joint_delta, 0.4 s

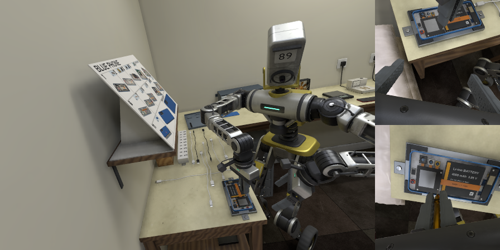R joints 93 -3 -94 69 -86 87 85, 454 83 60, 0 0 -100, -23 -97 0, 9. L joints 50 71 -51 122 94 -61 -23, 406 189 67, 25 -56 -79, -92 -40 0, 107. Torso joints 331. Base. Camera 899 425 612, -51 -75 -41, -77 62 -17

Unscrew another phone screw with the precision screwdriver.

R502500501500501502500491 B500500500
